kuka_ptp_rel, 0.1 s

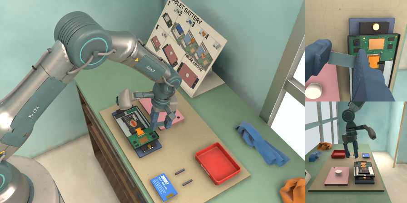R joints 16 49 93 5 46 -70, 570 -139 894, -13 11 -99, -76 63 17, 39. Torso joints 255. Base. Camera -26 -591 1885, 52 40 -75, 61 -80 -1

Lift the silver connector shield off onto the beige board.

PTP_REL {A1 0.88, A2 1.43, A3 -3.27, A4 0.49, A5 1.88, A6 2.45}
GRIP(31.1)
